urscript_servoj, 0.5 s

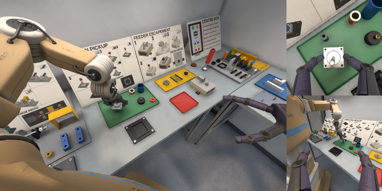R joints 59 50 -45 98 -64 44 141, 369 -128 261, -16 95 -26, 99 15 -5, 126, tips 0 -74 146, 0 74 147. L joints 100 42 -120 121 -69 -28 -81, 397 327 42, 35 15 -93, 39 -92 0, 49, tips 0 31 146, 0 -34 146. Torso joints 530. Base. Camera 92 33 549, 62 28 -74, 41 -91 0
servoj([1.0352, 0.8683, -0.7843, 1.7133, -1.1134, 0.7596, 2.4588]) # right
rq_move(0) # right
set_thumb([0.000, -0.074, 0.146]) # right
set_index([0.000, 0.074, 0.147]) # right
servoj([1.7447, 0.7404, -2.1016, 2.1035, -1.2065, -0.4920, -1.4093]) # left
rq_move(155) # left
set_thumb([0.000, 0.031, 0.146]) # left
set_index([0.000, -0.034, 0.146]) # left
set_torso([0.530])
set_base([0.000, 0.000, 0.0000])

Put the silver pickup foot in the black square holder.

servoj([1.0336, 0.8684, -0.7852, 1.7132, -1.1127, 0.7591, 2.4569]) # right
servoj([1.7774, 0.7354, -2.1092, 2.1226, -1.2168, -0.4699, -1.3910]) # left
rq_move(185) # left
set_thumb([0.000, 0.004, 0.137]) # left
set_index([0.000, 0.005, 0.132]) # left
set_base([0.000, 0.000, -0.0001])
